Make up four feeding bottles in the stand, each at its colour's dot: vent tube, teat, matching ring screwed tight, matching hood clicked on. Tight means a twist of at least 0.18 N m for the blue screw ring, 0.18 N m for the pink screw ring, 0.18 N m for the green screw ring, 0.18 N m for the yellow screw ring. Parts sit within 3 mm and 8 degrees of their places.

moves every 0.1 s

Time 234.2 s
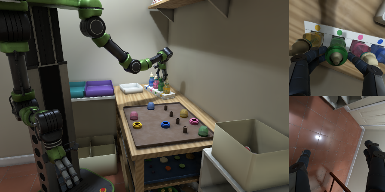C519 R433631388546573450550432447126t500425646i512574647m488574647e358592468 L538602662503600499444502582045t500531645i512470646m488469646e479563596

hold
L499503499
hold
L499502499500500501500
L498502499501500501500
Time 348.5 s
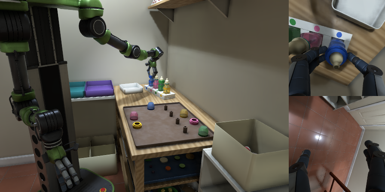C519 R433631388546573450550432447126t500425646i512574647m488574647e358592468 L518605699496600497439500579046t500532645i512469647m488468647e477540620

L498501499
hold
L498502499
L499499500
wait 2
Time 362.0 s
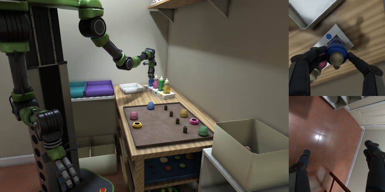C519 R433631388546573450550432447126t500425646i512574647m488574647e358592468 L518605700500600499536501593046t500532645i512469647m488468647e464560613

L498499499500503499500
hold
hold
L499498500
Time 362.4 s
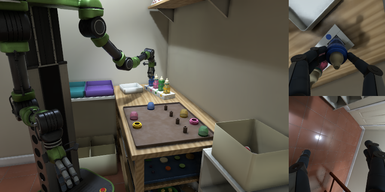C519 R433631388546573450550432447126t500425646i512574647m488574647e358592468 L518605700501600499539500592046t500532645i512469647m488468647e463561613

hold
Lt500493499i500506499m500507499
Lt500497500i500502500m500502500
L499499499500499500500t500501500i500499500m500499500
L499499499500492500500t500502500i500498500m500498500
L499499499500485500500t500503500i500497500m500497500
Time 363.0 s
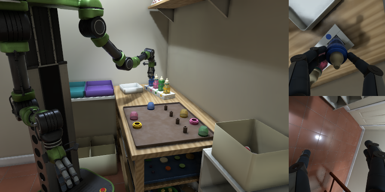C519 R433631388546573450550432447126t500425646i512574647m488574647e358592468 L518605700501600499536500593049t500533645i512467647m488467647e464561613

L499498499500480500500t500504500i500496500m500496500
L499499499500478500500t500508500i500492500m500493500
L499499499500477500500
L499499499500477501500
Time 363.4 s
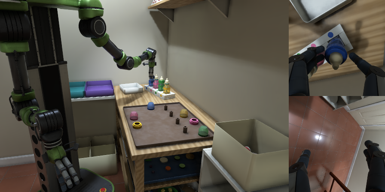C519 R433631388546573450550432447126t500425646i512574647m488574647e358592468 L518605700501600499513501599062t500540645i512461647m488461647e466559613

L499499499500477501500
L499499499501477501500
L499499499501477500500
L498499499500477500500
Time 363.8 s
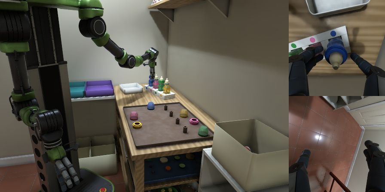C519 R433631388546573450550432447126t500425646i512574647m488574647e358592468 L518605700500600500486500599065t500542645i512459647m488459647e469556613

L498498500500477500500
L498498500500477500500
L498499500500477501500
L499498500500477501500
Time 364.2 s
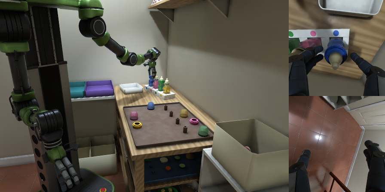C519 R433631388546573450550432447126t500425646i512574647m488574647e358592468 L518605700501600500460500592065t500542645i512459647m488459647e472552615

L499499499500477500500
L499499499500477500500
L498499499500477500500
L498498499500478500500
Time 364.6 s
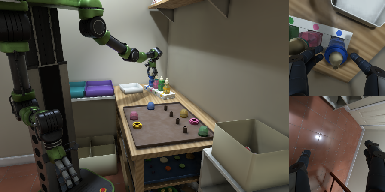C519 R433631388546573450550432447126t500425646i512574647m488574647e358592468 L518605700500600500440500580065t500542645i512459647m488459647e475545618

L498498499500484500500
hold
hold
hold
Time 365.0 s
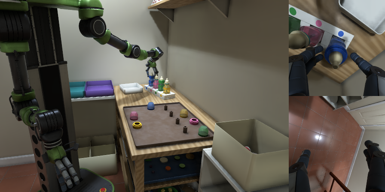C519 R433631388546573450550432447126t500425646i512574647m488574647e358592468 L518605700500600500427500569065t500542645i512459647m488459647e477540620

hold
Lt500496500i500504500m500504500
Lt500495500i500505500m500505500
Lt500495500
L498499500500502500500t500495500i500505500m500505500
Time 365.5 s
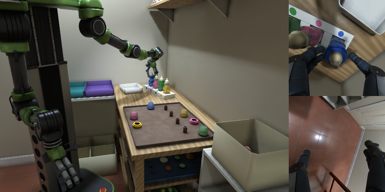C519 R433631388546573450550432447126t500425646i512574647m488574647e358592468 L518605700500600500427500569057t500537645i512463647m488463647e477539620

L498499500500508500500t500495500i500505500m500505500
L498499500500515500500t500495500i500505500m500505500
L499499500500520500500t500495500i500505500m500505500
L499499500500522500500t500495500i500505500m500505500
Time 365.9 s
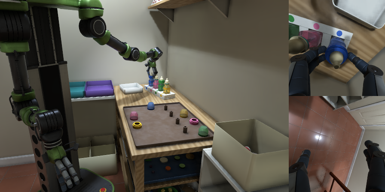C519 R433631388546573450550432447126t500425646i512574647m488574647e358592468 L518605700500600500440500580048t500533646i512468647m488468647e475544619

L499499500500523500500t500498500i500502500m500502500
L498499500501523500500t500494499i500504499m500504499
L498499500501523500500t500491498i500507498m500507498
L498499500500523500500t500490497i500508498m500508498
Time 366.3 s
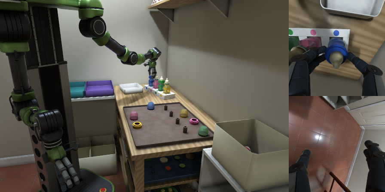C519 R433631388546573450550432447126t500425646i512574647m488574647e358592468 L518605700500600500463500593047t500532645i512468647m488468647e472551616

L499499500500524499500t500490497i500509498m500509498
L499499500500524499500t500490498
L499499500500523499500
L499499500500523500500
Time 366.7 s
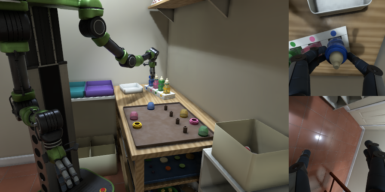C519 R433631388546573450550432447126t500425646i512574647m488574647e358592468 L518605700500600499489501599046t500532645i512468647m488468647e469556614

L499499500500523500500
L499499500501523500500
L498499500501523499500
L498499500500523499500
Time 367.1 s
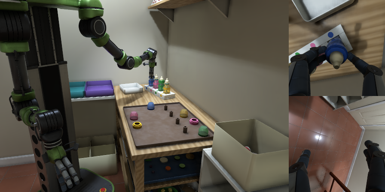C519 R433631388546573450550432447126t500425646i512574647m488574647e358592468 L519605700500600500516500599046t500532645i512468647m488468646e466559613

L499499500500523499500
L499499500500522500500
L499499500500516500500
hold
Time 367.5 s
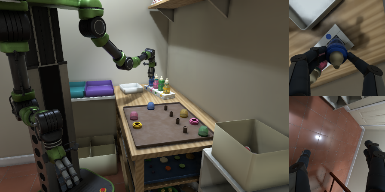C519 R433631388546573450550432447126t500425646i512574647m488574647e358592468 L519605700500600500538500593046t500532645i512468647m488468646e464560613

hold
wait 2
Lt500493499i500506499m500507499
L499499499500498500500t500497500i500502500m500502500
L499499499500492500500t500501500i500499500m500499500
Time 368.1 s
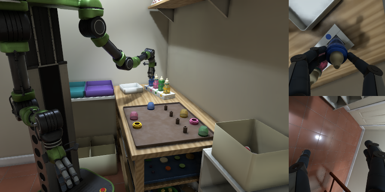C519 R433631388546573450550432447126t500425646i512574647m488574647e358592468 L519605700500600500539500592047t500532645i512468647m488468647e464560613

L498499499500485499500t500502500i500498500m500498500
L499499499500480499500t500503500i500497500m500497500
L499499499500478500500t500504500i500496500m500496500
L499498500500477500500t500508500i500492500m500492500
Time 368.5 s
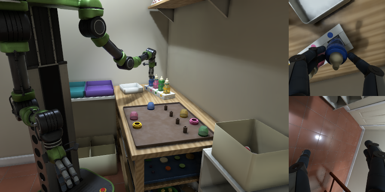C519 R433631388546573450550432447126t500425646i512574647m488574647e358592468 L519605700500600499517501599054t500536645i512465647m488464647e465560613

L499498500501477500500m500494500
L499498500501476500500
L499498499500477500500i500498500
L498499499500477500500
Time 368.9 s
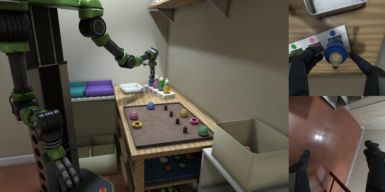C519 R433631388546573450550432447126t500425646i512574647m488574647e358592468 L519605700501600500490500599065t500542645i512459647m488460647e468557613

L498499499500477500500
L498499500500477501500
L498498500500477501500
L499499500500477500500
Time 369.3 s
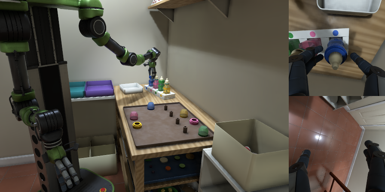C519 R433631388546573450550432447126t500425646i512574647m488574647e358592468 L518605700500600500467500594065t500542645i512459647m488460647e471553615

L499499500500477500500
L499499499500477500500
L498499499500477500500
L498498499500476500500
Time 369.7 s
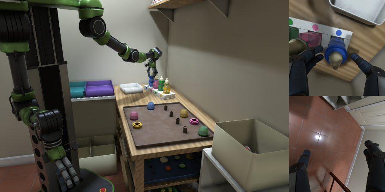C519 R433631388546573450550432447126t500425646i512574647m488574647e358592468 L518606700501600500440500580065t500542645i512459647m488460647e474546618

L498498499500478500500
L498498499500484500500
hold
hold
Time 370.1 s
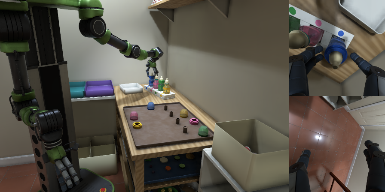C519 R433631388546573450550432447126t500425646i512574647m488574647e358592468 L518605700501600500427500568065t500542645i512459647m488460647e477539620

hold
hold
L499499500t500496500i500504500m500504500
Lt500495500i500505500m500505500
L499499500500501500500t500495500
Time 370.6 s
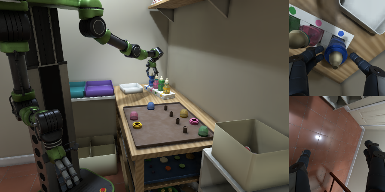C519 R433631388546573450550432447126t500425646i512574647m488574647e358592468 L518605700501600500427500568060t500539645i512461647m488462647e477539621

L498499499500502500500t500495500i500505500m500505500
L498499499500508500500t500495500i500505500m500505500
L498498499500515500500t500495500i500505500m500505500
L498498500500520500500t500495500i500505500m500505500
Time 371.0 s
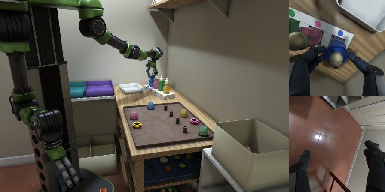C519 R433631388546573450550432447126t500425646i512574647m488574647e358592468 L519605700500600500431500572051t500534645i512466647m488466647e476542620

L498499500500522500500t500495500i500505500m500505500
L499499500500523500500t500499500i500501500m500501500
L499499500500523500500t500495499i500504499m500504499
L499499500500523499500t500491498i500507498m500507498
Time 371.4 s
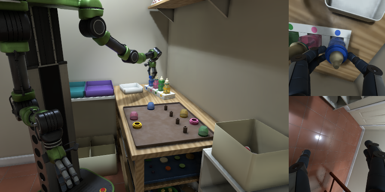C519 R433631388546573450550432446126t500425646i512574647m488574647e358592468 L519605700500600500454500589048t500533646i512467647m488468647e473549617

L498499500500523499500t500490497i500508498m500508498
L498499499501523499500t500489497i500509498m500508498
L499499499501523500500t500490498
L499499499501523500500
